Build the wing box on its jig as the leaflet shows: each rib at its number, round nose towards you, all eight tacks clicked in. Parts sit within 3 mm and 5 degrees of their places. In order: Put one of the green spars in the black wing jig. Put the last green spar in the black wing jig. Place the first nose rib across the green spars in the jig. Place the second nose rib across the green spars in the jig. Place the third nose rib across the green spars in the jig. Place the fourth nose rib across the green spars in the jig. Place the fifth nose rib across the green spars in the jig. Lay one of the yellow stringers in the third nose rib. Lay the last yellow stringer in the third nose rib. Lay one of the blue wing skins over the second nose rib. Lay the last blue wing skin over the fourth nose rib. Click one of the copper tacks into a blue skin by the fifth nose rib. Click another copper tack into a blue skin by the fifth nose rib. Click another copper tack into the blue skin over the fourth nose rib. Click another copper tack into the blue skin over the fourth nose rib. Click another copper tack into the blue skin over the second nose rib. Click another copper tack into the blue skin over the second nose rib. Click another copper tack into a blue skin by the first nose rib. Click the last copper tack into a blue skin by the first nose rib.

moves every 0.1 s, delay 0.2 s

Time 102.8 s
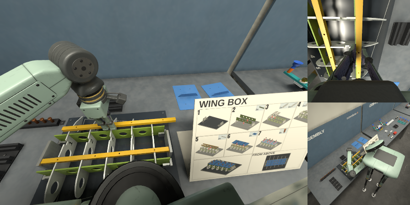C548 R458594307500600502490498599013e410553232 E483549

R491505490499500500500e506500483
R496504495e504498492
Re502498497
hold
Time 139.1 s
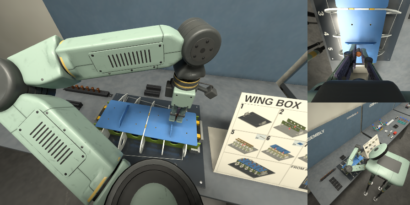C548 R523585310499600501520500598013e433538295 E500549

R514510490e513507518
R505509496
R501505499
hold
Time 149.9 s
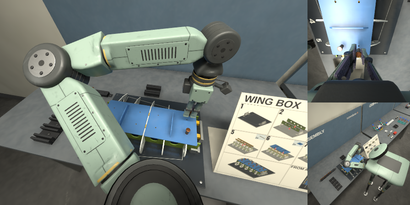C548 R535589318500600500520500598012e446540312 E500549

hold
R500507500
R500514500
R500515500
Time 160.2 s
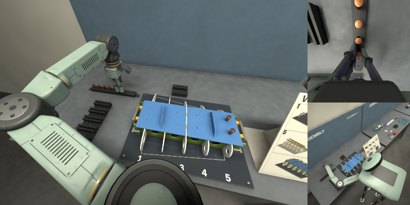C548 R453611378500600500520500598013e423561293 E500549

R507463495
R516467489
R527477480
R536486472
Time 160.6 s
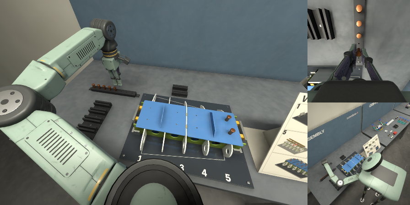C548 R454598377500600500520500598013e425554293 E500549

R541493468
R542496467
R544497466
R544497467
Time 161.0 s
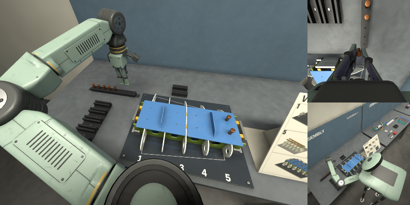C548 R467591367500600501520499598013e425549290 E500549

R544497466
R544497466
R544497466
R545497467
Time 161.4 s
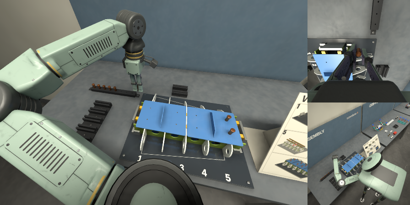C548 R485589353500600501520499598013e425545288 E500549

R545496467
R544496466e512498519
R544497467e514499522
R544497467e518501527
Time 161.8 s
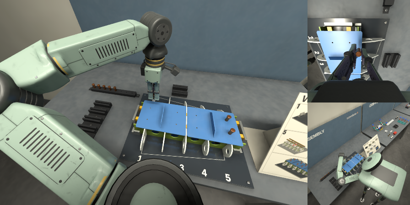C548 R504588339500600501520499598013e429540290 E500549

R543497467499500500500e522499529
R544497467e527501534
R543497468e531499534
R541497469e533501533
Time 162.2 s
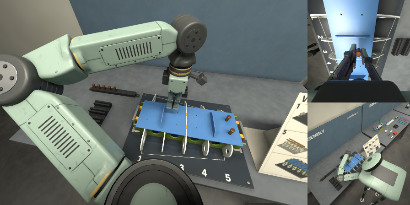C548 R522586325500600501520500598013e436540301 E500549

R536500472e532503530
R528504479e526501521
R517508488
R508510494
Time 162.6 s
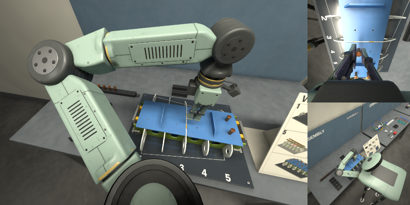C548 R538586312499600500520500598013e450539314 E500549

hold
R500503500
hold
hold
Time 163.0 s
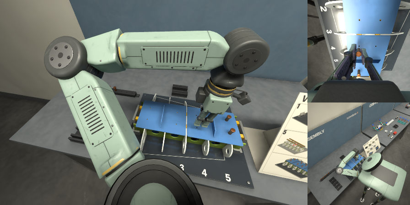C548 R543589309500600500520500598013e454539317 E500549

hold
hold
R501506501
R501513501
R500514501
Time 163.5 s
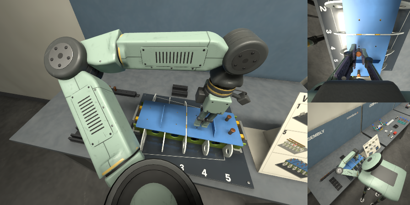C548 R543589309500600500520500598013e454539317 E500549

R499512500
R500510500
R500510500
R500511500
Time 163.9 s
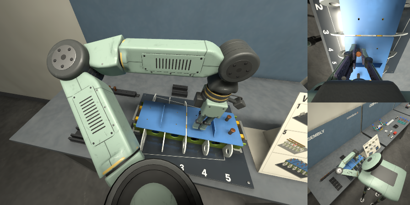C548 R543594309500600500520500598013e454541318 E500549

R500511500
R500510500
hold
hold
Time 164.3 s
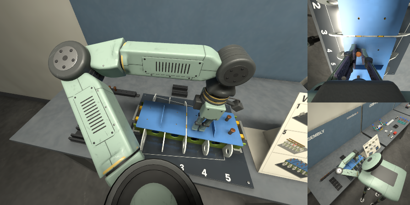C548 R543597309500600500520500598013e454542318 E500549

R500503500
R500500500500500500515
hold
hold
R500499500
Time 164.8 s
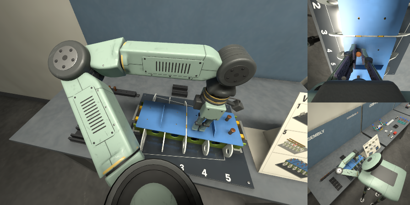C548 R543596309500600500519500598014e454542318 E500549

hold
hold
R500499500
R500491500
R497483502
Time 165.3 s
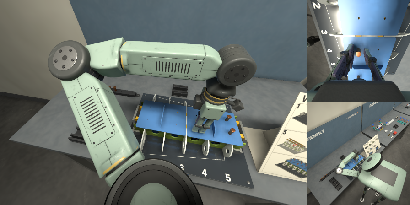C548 R543596309500600500519500598028e453542318 E500549

R487480509
R474483519
R463492527
R457500531
